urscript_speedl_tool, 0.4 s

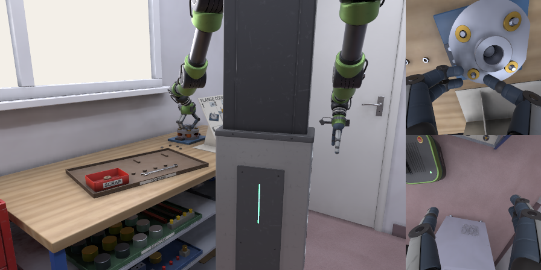R 628 392 1398, 0 100 0, 35 0 94, 126, tips 0 -75 146, 12 74 147, -12 74 147. L -83 361 1679, 0 100 0, 81 0 58, 32, tips 0 25 129, 12 -24 131, -12 -24 131. Base. Camera 436, 0 23 97, 100 1 0

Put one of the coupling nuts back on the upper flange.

speedl(in_tool([0.000, 0.000, 0.000, 0.00, 0.00, 0.00]), a=5) # right
rq_move(0) # right
set_thumb([0.000, 0.000, 0.000]) # right
set_index([0.000, 0.000, 0.000]) # right
set_middle([0.000, 0.000, 0.000]) # right
speedl(in_tool([-0.059, -0.065, -0.053, -0.03, 0.00, -0.28]), a=5) # left
rq_move(206) # left
set_thumb([0.000, -0.009, -0.004]) # left
set_index([0.000, 0.007, -0.001]) # left
set_middle([0.000, 0.010, -0.001]) # left
set_base([0.000, 0.000, 0.000])
